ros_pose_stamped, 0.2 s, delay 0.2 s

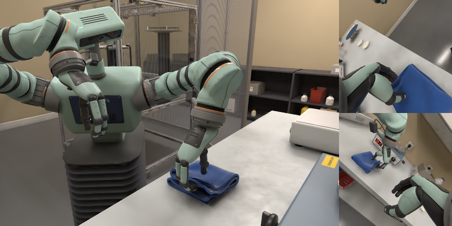R 589 97 1018, 0 0 -100, 76 65 0, 33, tips 13 16 104, 18 62 105, 3 62 105. L 616 300 917, -22 25 -94, -62 71 33, 31, tips 12 -18 104, 17 -62 105, 4 -60 105. Camera 1035 221 1181, -96 6 -29, 6 100 0
right_pose: {position: {x: 0.5893, y: 0.0965, z: 1.0178}, orientation: {x: 0.416, y: 0.909, z: -0.001, w: 0.003}}
right_gripper: {position: 0.0331}
right_thumb: {thumb_x: 0.0128, thumb_y: 0.0165, thumb_z: 0.1044}
right_index: {index_x: 0.0178, index_y: 0.0620, index_z: 0.1055}
right_middle: {middle_x: 0.0034, middle_y: 0.0623, middle_z: 0.1055}
left_pose: {position: {x: 0.6155, y: 0.3002, z: 0.9172}, orientation: {x: 0.346, y: -0.923, z: -0.155, w: 0.059}}
left_gripper: {position: 0.0310}
left_thumb: {thumb_x: 0.0125, thumb_y: -0.0176, thumb_z: 0.1041}
left_index: {index_x: 0.0174, index_y: -0.0619, index_z: 0.1049}
left_middle: {middle_x: 0.0036, middle_y: -0.0604, middle_z: 0.1049}

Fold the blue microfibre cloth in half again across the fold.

right_pose: {position: {x: 0.5893, y: 0.0964, z: 1.0178}, orientation: {x: 0.416, y: 0.909, z: -0.001, w: 0.003}}
right_gripper: {position: 0.0329}
right_thumb: {thumb_x: 0.0129, thumb_y: 0.0163, thumb_z: 0.1044}
right_middle: {middle_x: 0.0034, middle_y: 0.0619, middle_z: 0.1054}
left_pose: {position: {x: 0.6178, y: 0.2978, z: 0.9201}, orientation: {x: 0.347, y: -0.925, z: -0.148, w: 0.055}}
left_gripper: {position: 0.0316}
left_thumb: {thumb_x: 0.0125, thumb_y: -0.0153, thumb_z: 0.1043}
left_index: {index_x: 0.0177, index_y: -0.0632, index_z: 0.1054}
left_middle: {middle_x: 0.0038, middle_y: -0.0629, middle_z: 0.1049}
